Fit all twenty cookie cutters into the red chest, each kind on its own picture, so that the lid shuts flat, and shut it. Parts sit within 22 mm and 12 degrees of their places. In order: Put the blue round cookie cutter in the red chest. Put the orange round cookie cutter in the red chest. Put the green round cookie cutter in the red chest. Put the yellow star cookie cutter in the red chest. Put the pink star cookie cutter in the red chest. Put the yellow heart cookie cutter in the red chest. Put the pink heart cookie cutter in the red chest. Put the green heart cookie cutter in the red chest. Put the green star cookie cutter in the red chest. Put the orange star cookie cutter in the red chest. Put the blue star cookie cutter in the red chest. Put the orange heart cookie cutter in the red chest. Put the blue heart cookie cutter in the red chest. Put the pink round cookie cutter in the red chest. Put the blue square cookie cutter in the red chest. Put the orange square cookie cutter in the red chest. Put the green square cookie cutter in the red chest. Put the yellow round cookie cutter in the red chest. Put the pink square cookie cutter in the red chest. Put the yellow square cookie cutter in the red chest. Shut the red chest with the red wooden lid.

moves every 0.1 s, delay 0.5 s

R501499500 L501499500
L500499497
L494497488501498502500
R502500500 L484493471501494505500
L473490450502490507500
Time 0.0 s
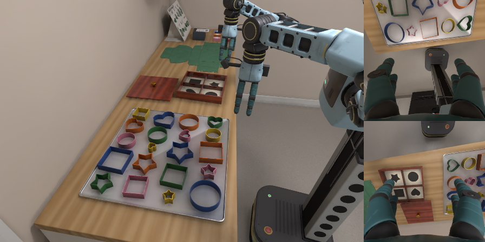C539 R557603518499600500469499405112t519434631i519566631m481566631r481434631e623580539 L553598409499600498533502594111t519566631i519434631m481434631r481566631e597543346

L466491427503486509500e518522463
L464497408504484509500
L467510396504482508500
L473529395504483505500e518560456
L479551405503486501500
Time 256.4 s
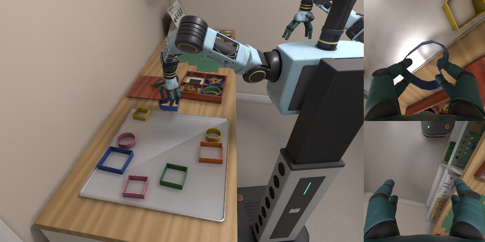C539 R664603574499600501400500491112t519434631i519566631m481566631r481434631e710580522 L489656496500600497437502578047t519532631i519469631m481469631r481531631e510557437

L519499542502484500500e499515536
L520498545502483500500
L525498549501484500500r500546491
L529498550501485500500
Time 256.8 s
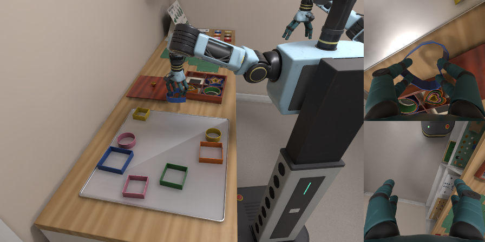C539 R664603574499600501400500491112t519434631i519566631m481566631r481434631e710580522 L498655514501600497423502564047t519533631i519469631m481469631r481531631e505566447

L528499545502486500500
L522500536502488500500
L515500526502491500500
L510501517
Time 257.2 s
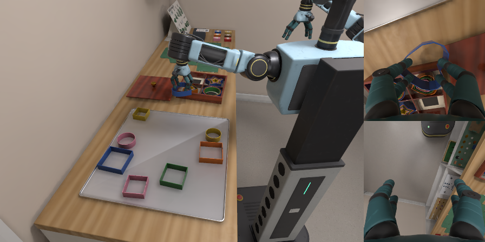C539 R664603574500600501400500491112t519434631i519566631m481566631r481434631e710580522 L504655530501600498412502547048t519534631i519470631m481469631r481531630e504572459

L506501509501497500500
L504501504
L502502501
L501503499
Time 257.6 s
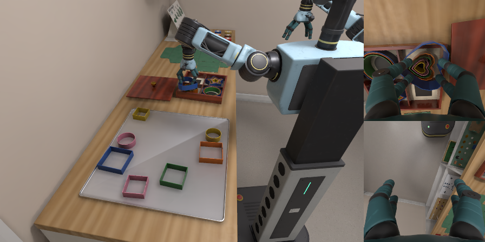C539 R665603574499600501400500491112t519434631i519566631m481566631r481434631e710580522 L512655546501600498405502531048t519534631i519469631m481469631r481532630e511567477

L501505499
L501505499
L501504499
L501503499
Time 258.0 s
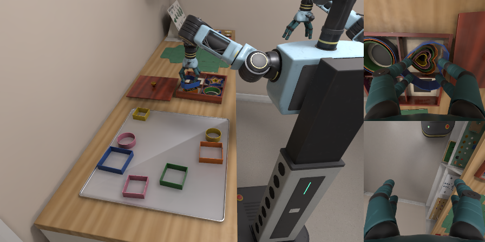C539 R664603574499600501400500491112t519434631i519566631m481566631r481434631e710580522 L515656550501600498403502526048t519534631i519469631m481469631r481532630e514567482

Lt496532496
hold
hold
hold
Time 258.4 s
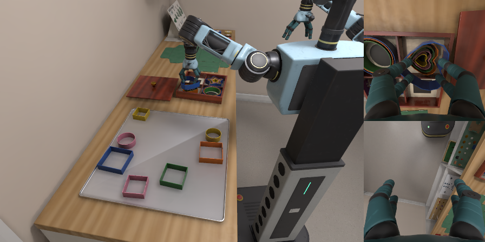C539 R664603574499600501400499491112t519434631i519566631m481566631r481434631e710580522 L515658551501600499403501526048t519534631i519469631m481469631r481532630e514567483

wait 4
L501500498
L500501498
L501503498t496531496
L501505498500499500500
L501507498
L501509499
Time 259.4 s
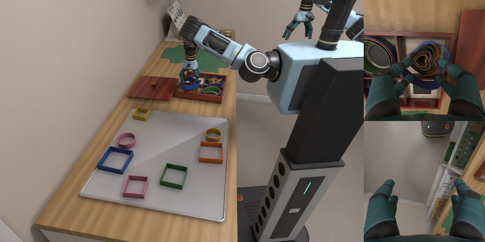C539 R664603574499600501400499491112t519434631i519566631m481566631r481434631e710580522 L515659551501600499403501526048t519534631i519470631m481469631r481532630e514568483

L501510499
L501510498
L501510498
L501509498
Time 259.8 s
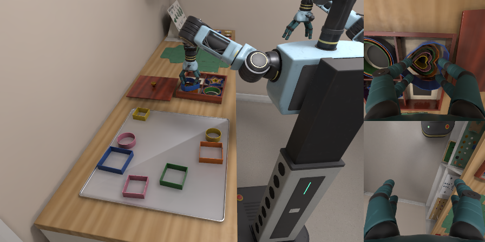C539 R664603574499600501400499491112t519434631i519566631m481566631r481434631e710580522 L515660550501600499403501526048t519534631i519470631m481469631r481532630e514568483

L501507498
L501505499t496530496
hold
hold
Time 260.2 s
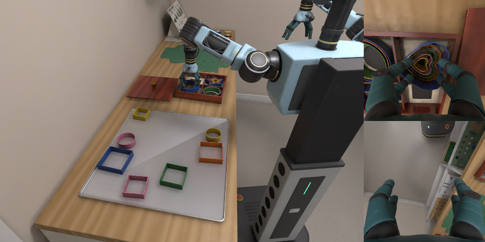C539 R664603574499600501400499491112t519434631i519566631m481566631r481434631e710580522 L515664550501600498403502525048t519534631i519470631m481469631r481532630e514570484

hold
hold
hold
hold
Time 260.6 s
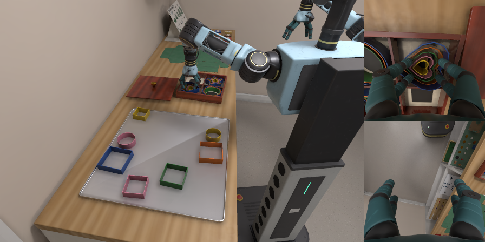C539 R664603574499600501400499491112t519434631i519566631m481566631r481434631e710580522 L515667550501600499403502525048t519534631i519470631m481469631r481531630e514571485

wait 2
Lt499504500i500489501m500490501r500509501
Lt500497500i500500501m500500501r500499501
Lt500496500i500502501m500502501r500497501
Lt500495500i500503500m500503500r500496500
Lt500499500m500502500r500498500
Lt500494499i500510498m500510498r500491498
Lt500490497i500516496m500516496r500485496
Lt500489498i500517496m500517496r500484496
Lt500502501i500494501m500495501r500505501
Lm500489503
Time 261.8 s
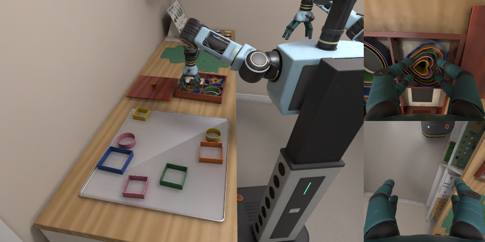C539 R665603574499600501400499491112t519434631i519566631m481566631r481434631e710580522 L515667550501600499403502525043t519530631i519471631m481470631r481529631e514571485

Lr500511503
Lt500503500m500493501
Lt500503500m500495501
Lm500496501
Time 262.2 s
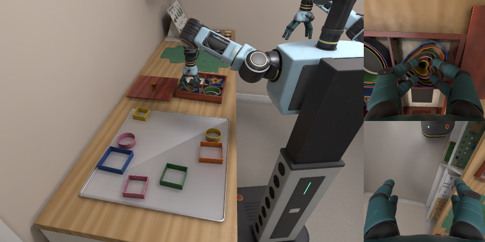C539 R664603574499600501400499491112t519434631i519566631m481566631r481434631e710580522 L515667550501600499403502525020t519521629i519484628m481484628r481517628e514571485

Lt500501500m500499500r500502500
Lt500499500
Li500500501m500501500r500503501
L500498499r500501500
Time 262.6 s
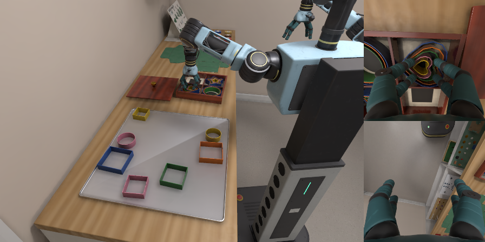C539 R665603574499600501400499491112t519434631i519566631m481566631r481434631e710580522 L515667550501600499403502525036t519526631i519474631m481475631r481526631e514571485

L501495499
L501489499
L501483498
L500481497
L499483495i500502499m500501500
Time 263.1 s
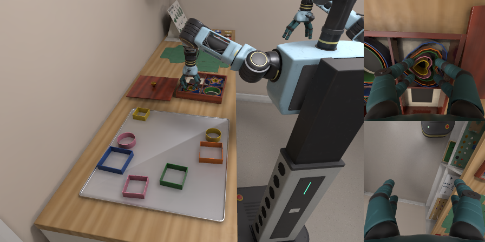C539 R664603574499600501400499491112t519434631i519566631m481566631r481434631e710580522 L515667550501600499403502525038t519527631i519473631m481472631r481527631e514571485

L495489491t500497499i500507498m500506499r500495499
L490494485t500496500i500505500m500505500r500496500
L484497476t500496500m500504500r500496500e486504476
L478497467t500497501i500503501m500504501r500496501
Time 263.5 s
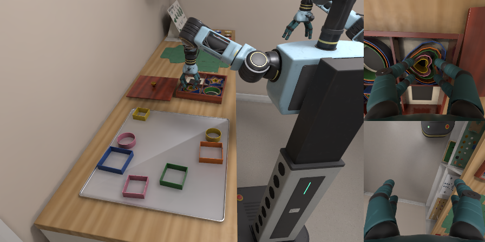C539 R664603574499600501400499491112t519434631i519566631m481566631r481434631e710580522 L515664550501600499403501525037t519527631i519473632m481473631r481527631e514569484

L472498460t500496500i500503500m500504500r500496500
L469499454t500500501i500501500m500501500r500499500
L467499451t500496499i500507498m500507498r500494498
L468500451500501500500t500499500i500501500m500501500r500499500e487515450
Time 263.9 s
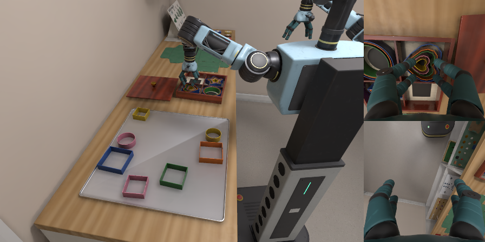C539 R665603574499600501400499491112t519434631i519566631m481566631r481434631e710580522 L513660548501600499403501525031t519525630i519477630m481477631r481525630e513568480

L470501451t500496499i500506499m500506499r500495499
L469501450t500500501i500498501m500498501r500500501
L468500447
L466499447
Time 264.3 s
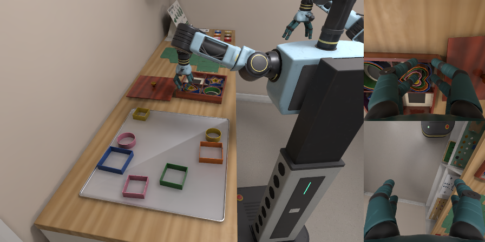C539 R664603574499600501400499491112t519434631i519566631m481566631r481434631e710580522 L504659535501600499403502525024t519521631i519480631m481480631r481521631e506571466

L465498447
L464498448e510480485
L464498449t500500499
L464498450499501501500
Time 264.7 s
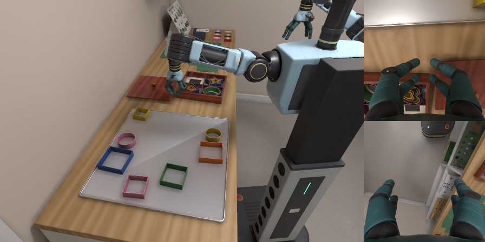C539 R664603574499600501400499491112t519434631i519566631m481566631r481434631e710580522 L493660519502600500404502526018t519518631i519484631m481484631r481517630e503571450

L465497450
L466498450
L466498449
L467499449
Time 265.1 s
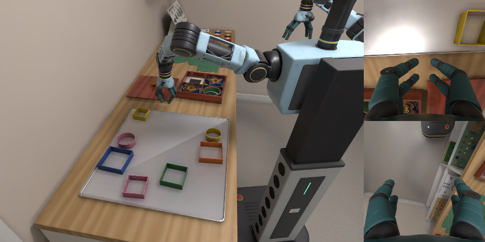C539 R664603574499600501400499491112t519434631i519566631m481566631r481434631e710580522 L481660502502600500403502526022t519519632i519481631m481481631r481519631e506562443

L466500449
L466500449
L466500449
L467499450
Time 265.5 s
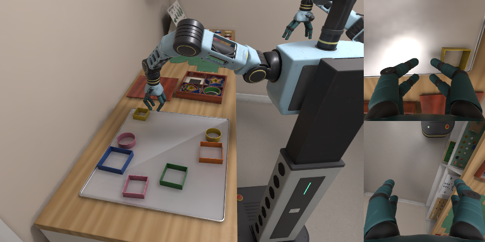C539 R664603574499600501400499491112t519434631i519566631m481566631r481434631e710580522 L469659485502600500404502527021t519519631i519481631m481481631r481519631e509559437

L469499453
L471501457
L476505464
L481509472499501501500
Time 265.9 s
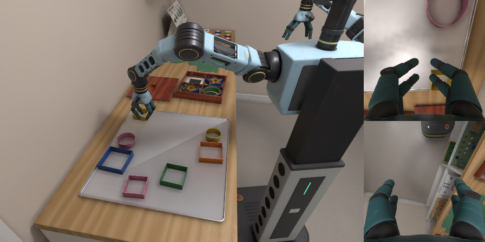C539 R664603574499600501400499491112t519434631i519566631m481566631r481434631e710580522 L456659467502600500404502527022t519519631i519481631m481481631r481519631e509561432

L488513481
L493514489
L497511494
L500507497
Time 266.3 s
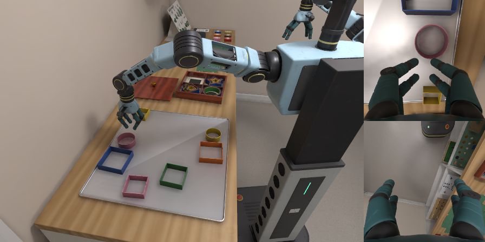C539 R664603574499600501400499491112t519434631i519566631m481566631r481434631e710580522 L445660451502600500404502527022t519519631i519481631m481481631r481519631e507566430

hold
hold
hold
hold
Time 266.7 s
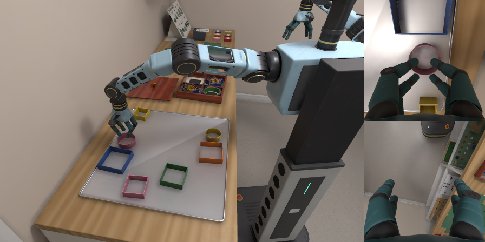C539 R664603574499600501400499491112t519434631i519566631m481566631r481434631e710580522 L440664444502600499404502528022t519519631i519481631m481481631r481519631e505572430

hold
hold
hold
hold
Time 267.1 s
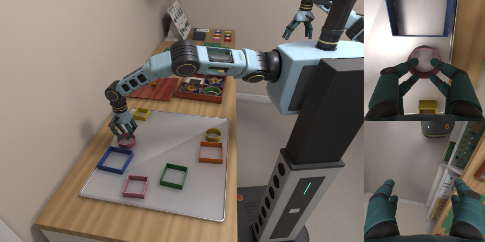C539 R664603574499600501400499491112t519434631i519566631m481566631r481434631e710580522 L439666443501600499404501528022t519519631i519481631m481481631r481519631e505573431

hold
L501501499
L501503499
L501506499
L501508499
L501510499
L501510499
L501508499
L501505498t500506500i500494500m500493500r500506500
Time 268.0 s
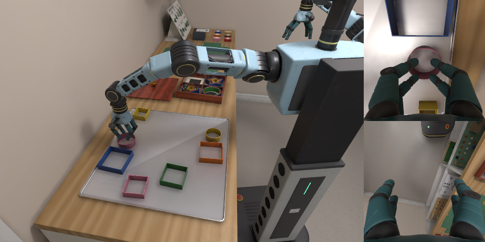C539 R664603574499600501400499491112t519434631i519566631m481566631r481434631e710580522 L439667443501600499404502528022t519519631i519481631m481481631r481519631e505573431

Lt500507500i500492500m500492500r500508500
hold
L501500499
Lt500504501i500495500m500495500r500505500
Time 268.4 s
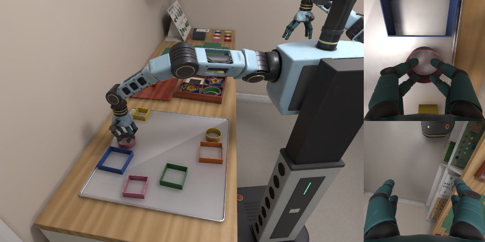C539 R664603574499600501400499491112t519434631i519566631m481566631r481434631e710580522 L439670443501600499404502528022t519519631i519481631m481481631r481519631e504575432

Lt500505501m500494500
Li500494501m500493501r500506501
Lt500506501i500493501m500492501
Li500492501r500507501
Lt500507501m500491501
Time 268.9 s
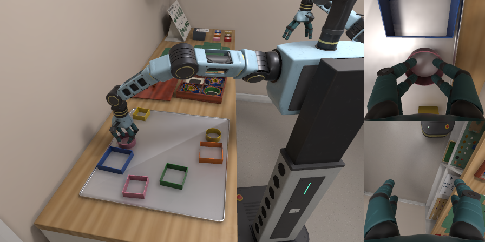C539 R664603574499600501400499491112t519434631i519566631m481566631r481434631e710580522 L439671443501600499404501528030t518523630i519477631m481478631r481523630e504576432

Li500491501m500490501r500508501
Lt500508501i500490501
Lt501508502m500489502r500509502
L501499499t501509502i500489502m500488502
L501497499i500488502r500510502
L501493499t501510502m500487502r500510502
L501489499t501510501i500487501m500486502r500511501
L501487499
L502489499i500486502m500485502
L501492500t501511501m500484502r500512501
Li500485502
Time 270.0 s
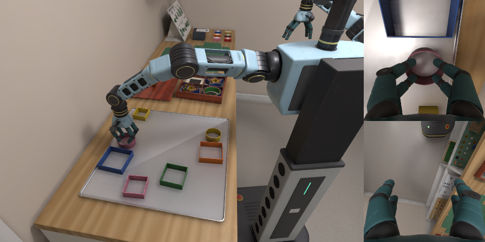C539 R664603574499600501400499491112t519434631i519566631m481566631r481434631e710580522 L439671443501600499404501528031t518524631i519477630m481477630r481524631e504576432

Lt501512501m500483502r500513502
L501499499i500484502m500482502r500514502
Lt501513501
Li500483502m500481502r500515502
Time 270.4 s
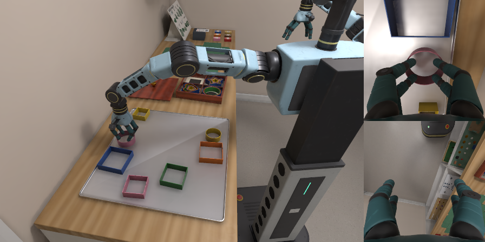C539 R664603574499600501400499491112t519434631i519566631m481566631r481434631e710580522 L439667443501600498404501528031t518524631i519476630m481477630r481524631e505574431

Lt501514500r500515501
L501497499t501514501i500482501m500480501r500516501
L501494499t501515501m500479501
L501488499i500481501r500517501
L502482500t501516501i500480501m500478501
L504477501m500477501r500518501
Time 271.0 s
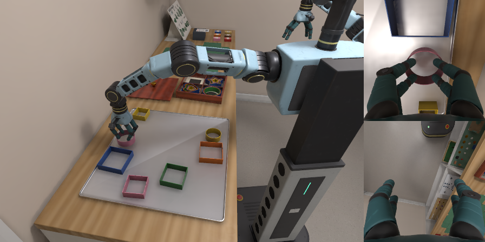C539 R664603574499600501400499491112t519434631i519566631m481566631r481434631e710580522 L439666443501600499404501528031t518524631i519476631m481477631r481524631e505573431

L505476502t501517501i500479501
L510480507m500476500r500519501
L516486512i500478501
L524492520t501518502m500475501r500520501
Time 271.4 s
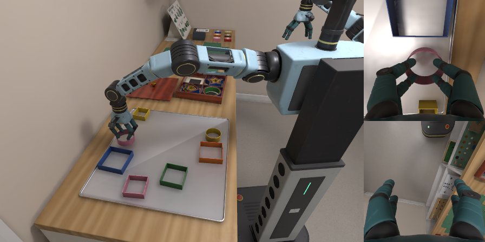C539 R664603574499600501400500491112t519434631i519566631m481566631r481434631e710580522 L439665443501600499404501528031t518524630i519476631m481477631r481524631e505572431

L531496527i500477501m500474501e509482497
L537497532501500499500i500476501m500473501
L542498535t501519501r500521501
L545498536i500475501m500472500
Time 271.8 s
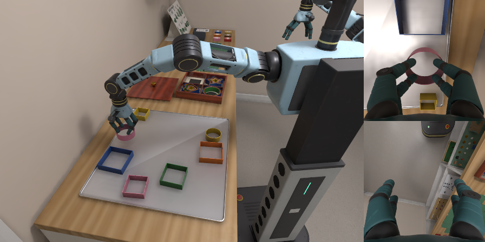C539 R664603574499600501400500491112t519434631i519566631m481566631r481434631e710580522 L441658444501600498404501528031t518524630i519476631m481477631r481524631e507567429

L546499538i500474501m500471500r500522501
L546500539t501520501
L546501540i500473501m500470500r500523501
L547500541m500469500
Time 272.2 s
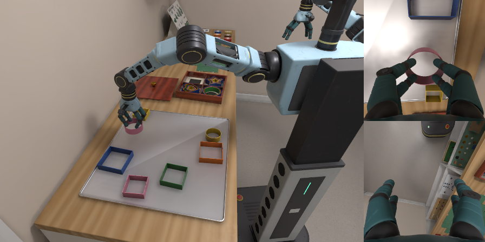C539 R664603574499600501400500491112t519434631i519566631m481566631r481434631e710580522 L450656452501600498404501528032t518525631i519477631m481477630r481524631e511560428

L547499541t502521502i500472501r500524501
L547499539m500468500
L546500538t502522501i500471500
L546500539m500467500r500525501
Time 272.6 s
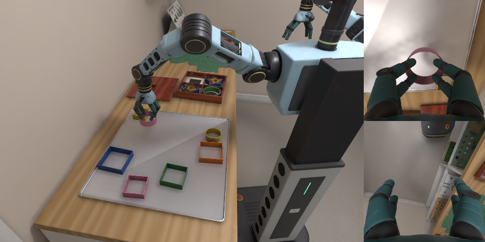C539 R664603574499600501400500491112t519434631i519566631m481566631r481434631e710580522 L465655466501600499404501528032t518525631i519476631m481477630r481524631e514553431

L545500540i500470500m500466500e499496522
L546499540t502522500m500465499r500526500
L546498540t502523501i500469500
L547497540t502523500m500464498r500527500
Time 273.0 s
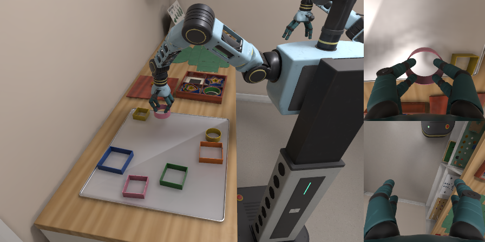C539 R664603574499600501400500491112t519434631i519566631m481566631r481434631e710580522 L481656480501600499404501528032t518525631i519476631m481477630r481524631e516548437

L547497541i500469499
L547499540t502524500i500468499m500463498e498507529
L546500539r500528500e495512527
L545500539i500468499m500462498r500529500
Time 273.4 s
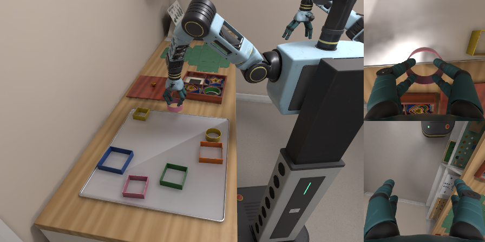C539 R664603574499600501400500491112t519434631i519566631m481566631r481434631e710580522 L496656494501600498404501528033t518525631i519476631m481477631r481524631e516546445

L545500539t502525500
L546499540i500467499m500461498e501513536
L547498541r500530500e500518535
L545498541m500460498e500520535
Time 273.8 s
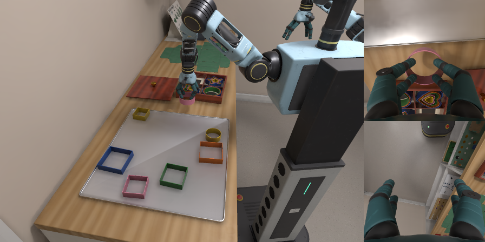C539 R664603574499600501400500491112t519434631i519566631m481566631r481434631e710580522 L512655508501600498404501528033t518525631i519475631m481476630r481524631e517545456

L542499539t503525500i500466498m500460497r500531500e502521534
L536499533t503526500m500459497
L529500525r500532500e506514525
L521501517m500458497e504512518
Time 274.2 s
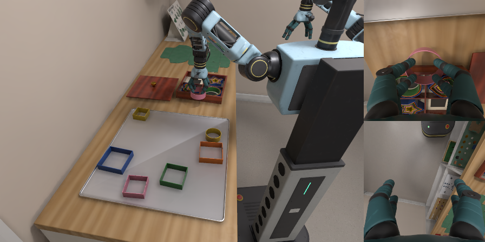C539 R664603574499600501400500491112t519434631i519566631m481566631r481434631e710580522 L527656521501600498404501528033t518525631i519475631m481476631r481524631e518548467

L514502511i500466498
L507502506m500457496r500533499e500508507
Lt503527499i500465498
L501503500m500456496r500534499
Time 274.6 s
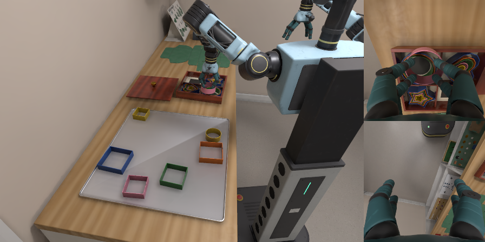C539 R664603574499600501400500491112t519434631i519566631m481566631r481434631e710580522 L542656535501600498404501528034t518525631i519475631m481476631r481524631e519554479

L500504500
L500506500m500455496r500535499
L500506500t503528500i500464498m500455495
L500505499m500454495
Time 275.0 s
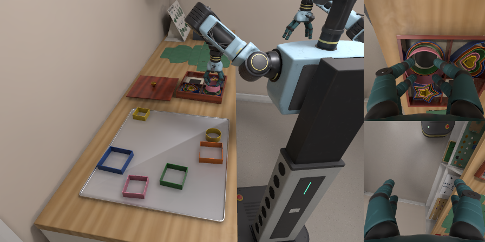C539 R665603574499600501400499491112t519434631i519566631m481566631r481434631e710580522 L548656540501600499404502528034t518525631i519475631m481476631r481524631e520557484

L500503499r500536499
Li500463498
Lt503529500r500537498
hold
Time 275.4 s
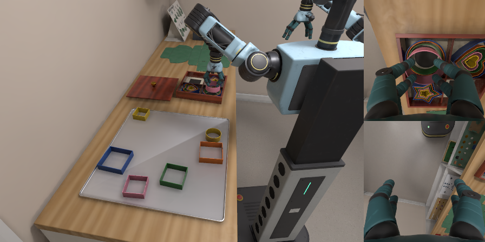C539 R665603574499600501400499491112t519434631i519566631m481566631r481434631e710580522 L548658540502600499404502528034t518525631i519475631m481476631r481524631e520558485

hold
Lr500538498
Li500462498
Lt504530500r500539498
